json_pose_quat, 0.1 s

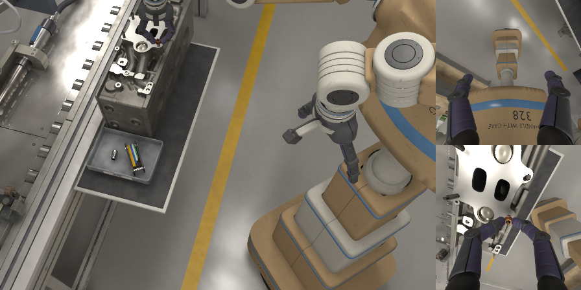R 376 -631 1115, 4 -4 -100, -90 44 -5, 9, tips 0 -13 146, 0 13 147. L 313 -24 1416, -18 0 -98, 0 -100 0, 126, tips 0 75 146, 0 -74 147. Camera 681 193 2117, -25 -39 -88, -86 50 2
{"right": {"position": [0.376, -0.631, 1.115], "rotation": [0.005, -0.530, 0.847, -0.027], "gripper": 0.009, "thumb": [0.000, -0.013, 0.146], "index": [0.000, 0.013, 0.147]}, "left": {"position": [0.313, -0.024, 1.416], "rotation": [0.001, -0.996, 0.000, 0.091], "gripper": 0.126, "thumb": [0.000, 0.075, 0.146], "index": [0.000, -0.074, 0.147]}}

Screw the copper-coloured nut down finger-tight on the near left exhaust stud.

{"right": {"position": [0.377, -0.631, 1.115], "rotation": [0.005, -0.515, 0.857, -0.026], "gripper": 0.000, "thumb": [0.000, -0.003, 0.142], "index": [0.000, -0.002, 0.139]}, "left": {"position": [0.313, -0.025, 1.416]}}
